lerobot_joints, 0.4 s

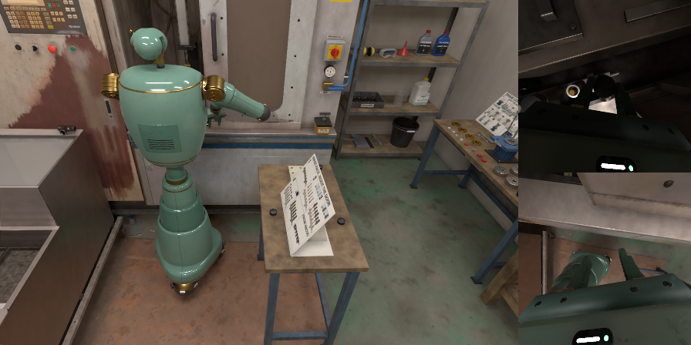R joints 26 55 -56 137 67 -100 78, 320 -199 1026, 31 13 -94, 37 -93 0, 50. L joints 52 -14 -42 61 51 -105 51, 546 -80 1066, 32 -16 -94, -46 -89 0, 37. Torso joints 496. Base. Camera -1440 -399 1991, 79 -4 -61, -3 -100 3
{"right_j1.pos": 26.4, "right_j2.pos": 55.3, "right_j3.pos": -56.1, "right_j4.pos": 137.4, "right_j5.pos": 66.7, "right_j6.pos": -100.1, "right_j7.pos": 77.7, "right_grip.pos": 45, "left_j1.pos": 51.7, "left_j2.pos": -13.8, "left_j3.pos": -42.4, "left_j4.pos": 61.1, "left_j5.pos": 51.2, "left_j6.pos": -105.0, "left_j7.pos": 51.1, "left_grip.pos": 33, "t1.pos": 495.5, "forward.pos": 0.0, "left.pos": 0.0, "turn_left.pos": 0.0}

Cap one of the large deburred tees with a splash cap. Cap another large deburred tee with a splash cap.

{"right_j1.pos": 26.4, "right_j2.pos": 55.3, "right_j3.pos": -56.1, "right_j4.pos": 137.4, "right_j5.pos": 66.7, "right_j6.pos": -100.1, "right_j7.pos": 77.7, "right_grip.pos": 45, "left_j1.pos": 51.2, "left_j2.pos": -13.4, "left_j3.pos": -42.7, "left_j4.pos": 61.0, "left_j5.pos": 50.7, "left_j6.pos": -104.0, "left_j7.pos": 50.5, "left_grip.pos": 0, "t1.pos": 495.5, "forward.pos": 0.2, "left.pos": 0.1, "turn_left.pos": 0.0}
